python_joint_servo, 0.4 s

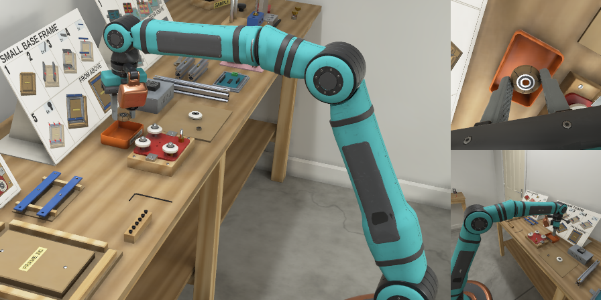R joints 0 21 75 0 83 -136, 874 -5 69, 0 0 -100, -70 -71 0, 37. Camera -22 1576 944, 31 -82 -47, -92 -39 7
arm.servo_j([0.007, 0.373, 1.316, 0.001, 1.446, -2.367])
arm.gripper.move(0.037)

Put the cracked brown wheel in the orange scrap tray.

arm.servo_j([0.008, 0.374, 1.377, 0.001, 1.384, -2.369])
arm.gripper.move(0.032)
